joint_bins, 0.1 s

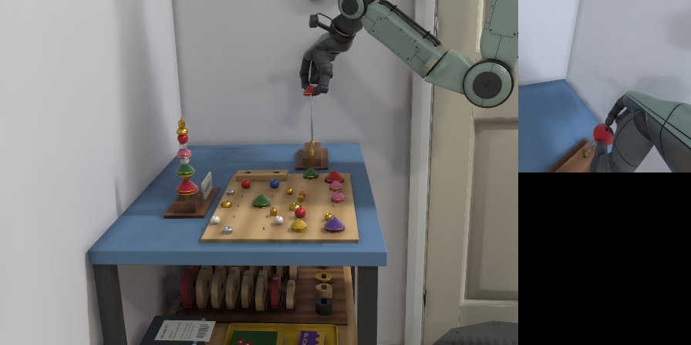R joints 10 4 124 -19 -94 42, 551 -128 923, 15 11 -98, 57 -82 0, 22, tips 23 27 129, 23 83 131, 8 54 76, -13 51 68. Torso joints 655. Base. Camera 276 1308 1155, 27 -92 -29, -96 -27 -4

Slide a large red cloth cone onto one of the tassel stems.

132 121 126 135 143 133 15 128 128 128 128 128 128 128 128 128 128 128 128 128 128 128 128
